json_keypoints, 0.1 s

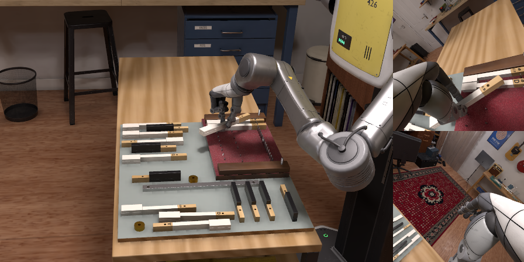R 595 -318 502, 0 0 -100, 100 0 0, 104, tips 9 -10 133, 25 112 135, 7 113 135, -11 113 131. L 468 -87 93, 3 0 -100, -31 95 -1, 1, tips 16 -38 134, 17 -61 136, 7 -49 68, -11 -47 60. Camera 1038 1061 810, -33 -79 -51, -93 37 3
{"right": {"points": [595.3, -318.3, 622.4, 533.1, -318.1, 502.6, 656.8, -318.0, 502.3], "thumb": [8.8, -9.9, 133.1], "index": [24.9, 112.2, 134.9], "middle": [6.5, 112.7, 135.3], "ring": [-11.4, 113.1, 131.3]}, "left": {"points": [464.3, -86.6, 213.2, 464.9, -76.8, 93.2, 471.3, -96.8, 93.4], "thumb": [16.5, -37.9, 134.2], "index": [17.3, -61.3, 135.5], "middle": [6.6, -48.7, 68.0], "ring": [-10.8, -46.9, 60.3]}}

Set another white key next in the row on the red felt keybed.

{"right": {"points": [595.1, -318.3, 622.5, 533.0, -318.2, 502.6, 656.7, -318.2, 502.4]}, "left": {"points": [438.7, -95.0, 213.1, 441.0, -86.7, 92.9, 441.4, -107.1, 93.3], "thumb": [17.3, -50.5, 130.3], "index": [19.3, -49.2, 131.3], "middle": [6.6, -48.1, 68.2], "ring": [-10.8, -46.2, 60.6]}}
